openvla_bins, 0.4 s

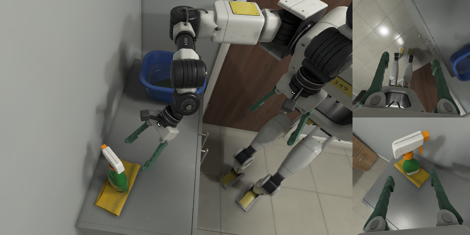R -128 120 742, -63 69 35, -55 -72 44, 103. L 280 16 640, -12 58 80, -62 -68 40, 124. Camera 861, 12 -58 -80

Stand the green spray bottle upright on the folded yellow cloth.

done
